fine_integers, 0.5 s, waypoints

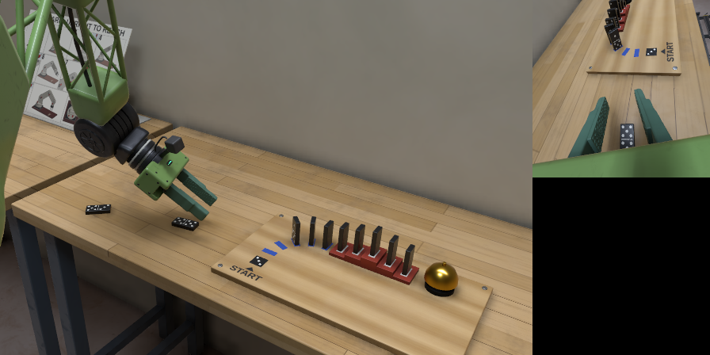R 826 -140 52, -16 -77 -62, -97 23 -3, 42. Base. Camera -56 -223 579, 89 -2 -46, -1 -100 2
82625,-14011,5200,14401,-18576,7373,4245,0,0,0

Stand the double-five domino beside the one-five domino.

84921,-8791,4384,13290,-20331,5563,4245,-2,4,-1
